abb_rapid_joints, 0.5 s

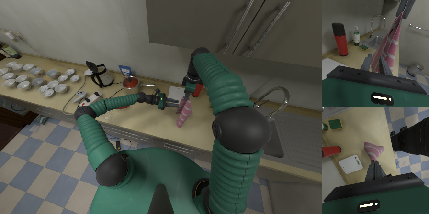R joints -31 27 -16 80 8 74 109, 512 -34 393, 0 0 -100, -100 8 0, 2. L joints 61 91 76 109 -26 24 -78, 536 11 261, 26 -90 -34, -96 -28 -1, 27. Torso joints 826. Base. Camera 101 19 913, 50 13 -86, 25 -97 0
T_ROB_R: MoveAbsJ [-31.3,26.6,-16.5,79.7,7.6,74.5,109.0], vmax, fine, tool0;
T_ROB_R: g_MoveTo 2.1;
T_ROB_L: MoveAbsJ [60.6,91.2,75.8,109.3,-26.0,24.1,-77.7], vmax, fine, tool0;
T_ROB_L: g_MoveTo 27.4;
Set_torso [825.8];
Set_base [0.0,0.0,0.0];

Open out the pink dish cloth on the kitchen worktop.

T_ROB_R: MoveAbsJ [-31.3,26.7,-16.5,79.6,7.7,74.5,109.1], vmax, fine, tool0;
T_ROB_R: g_MoveTo 0.6;
T_ROB_L: MoveAbsJ [61.5,90.3,74.9,112.9,-26.4,21.3,-77.0], vmax, fine, tool0;
Set_base [0.0,-0.1,0.0];
